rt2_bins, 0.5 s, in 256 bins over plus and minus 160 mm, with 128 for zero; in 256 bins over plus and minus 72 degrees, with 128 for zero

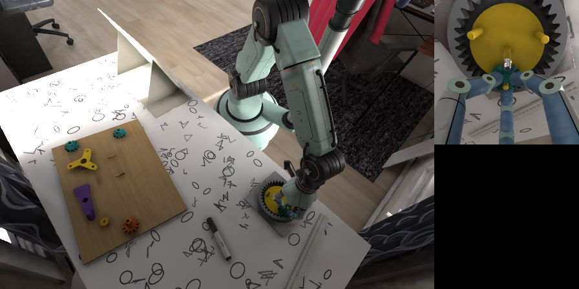R 290 342 51, 2 2 -100, -31 95 1, 13, tips 0 -15 146, 12 7 146, -14 8 146. Base. Camera 686 252 753, -54 -26 -80, -54 84 9

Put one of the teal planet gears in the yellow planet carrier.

0 128 128 126 128 128 128 255 128 128 128 128 128 128 128 128 128 128 128 128
